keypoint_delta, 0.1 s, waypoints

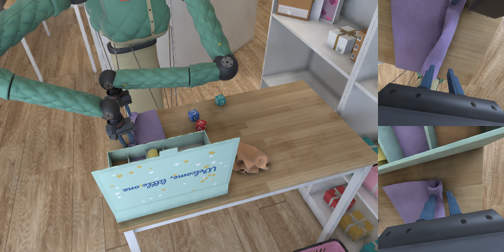R -310 945 912, 19 98 5, -94 20 -27, 28. L -341 909 1056, 13 99 4, -95 14 -27, 31. Base. Camera 962, -3 68 73, 100 4 0

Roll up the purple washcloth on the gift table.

R501502500493503498501500501 L504521499 B500500500
